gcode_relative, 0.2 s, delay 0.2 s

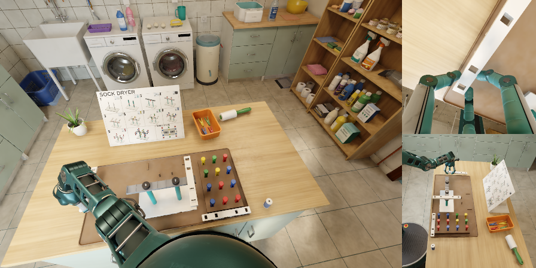R 351 502 927, 0 0 -100, 25 -97 0, 33, tips 0 -26 153, 21 12 151, -20 12 151. Base. Head 5 49. Camera 108 7 1682, 66 5 -75, 8 -100 0

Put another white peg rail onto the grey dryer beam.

G91 G1 X0.1 Y-0.5 Z17.4 A0.0 B0.0 C0.0 S18.2
M100 (middle) -0.9 0.0 0.7
